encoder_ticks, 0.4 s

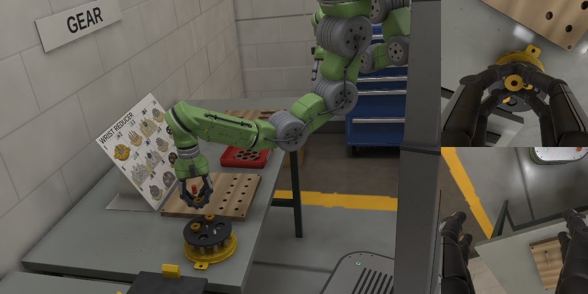R joints 31 -38 94 62 105 165 -16, 377 -371 144, 0 0 -100, 0 100 0, 126, tips 18 -74 147, 18 74 147, -18 74 147, -18 -74 147. L joints 53 12 41 65 105 165 95, 369 578 102, 0 -1 -100, -73 -68 0, 0, tips 19 5 146, 18 -7 146, -18 -6 145, -18 6 146. Torso joints 762. Base. Camera -330 1333 761, 55 -71 -44, -82 -56 -14
2397,1618,3121,2751,3240,3926,1867,126,18,-74,147,18,74,147,-18,74,147,-18,-74,147,2651,2183,2518,2787,3244,3925,3127,0,19,5,146,18,-7,146,-18,-6,145,-18,6,146,762,0,0,2048

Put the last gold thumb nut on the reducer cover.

2397,1618,3121,2751,3240,3926,1868,126,18,-74,147,18,74,147,-18,74,147,-18,-74,147,2739,2169,2514,2807,3240,3928,3599,0,18,-4,142,18,8,139,-18,8,139,-18,-9,139,762,0,0,2048
